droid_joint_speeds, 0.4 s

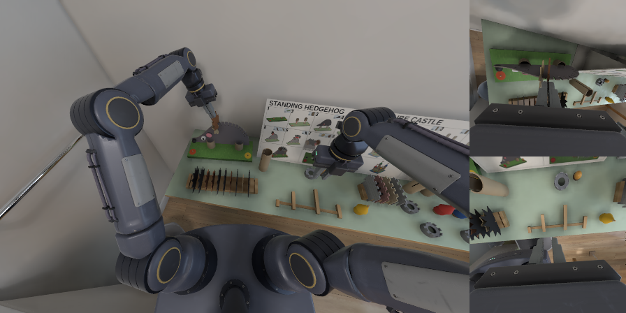R joints -20 -12 -18 119 -24 75 21, 293 -283 226, 0 0 -100, -19 -98 0, 16. L joints -10 43 2 56 -2 82 8, 586 96 235, -2 -33 -94, -8 -94 33, 2. Torso joints 479. Base. Head 0 54. Camera 45 -1 682, 58 0 -82, 0 -100 0

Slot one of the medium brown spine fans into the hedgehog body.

[0.00, 0.00, 0.00, 0.00, 0.00, 0.00, 0.00, 0.85, 0.00, 0.00, 0.00, 0.02, 0.00, -0.02, 0.00, 1.00, 0.000, 0.000, 0.000, 0.000, 0.00, 0.00]
